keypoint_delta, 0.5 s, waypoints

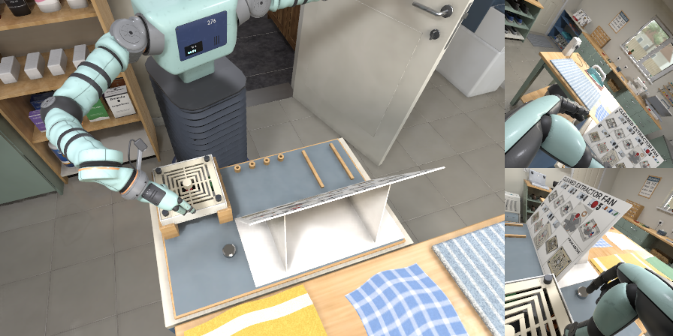R -168 617 354, 24 92 31, 80 -1 -60, 32, tips 13 9 105, 13 70 105, 5 37 62. L 377 351 897, -59 10 -80, -76 -40 52, 81, tips 13 10 103, 18 -89 104, 3 -89 105. Base. Camera 1630, 0 80 60, 100 1 0

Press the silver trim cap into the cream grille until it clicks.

R559579434543496496516498460t500500500i500500500m500500500 L501500500 B500500500
